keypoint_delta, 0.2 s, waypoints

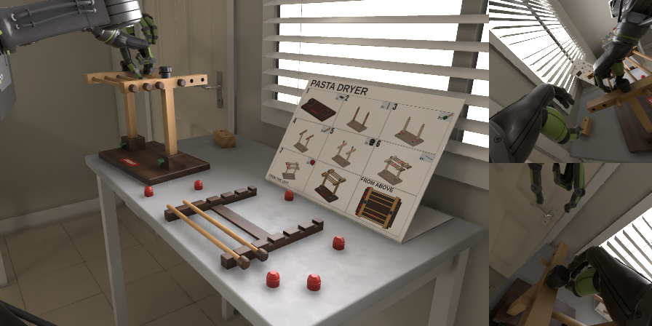R -308 142 1236, 23 97 13, 72 -26 64, 6, tips 13 38 125, 21 58 125, 4 58 125, -10 40 66, -22 39 60. L -328 63 1387, 35 91 -23, -76 42 50, 46, tips 15 -16 124, 23 -77 125, 6 -77 125, -10 -40 66, -21 -39 59. Base. Camera 401, 0 33 95, 100 0 0

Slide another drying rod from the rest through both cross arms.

R499500500505499504496502496t500505498i500497499m500497499l501500500 L500500499497502503504498499t500499500i500500500m500501500r500500500l501500499 B500500500
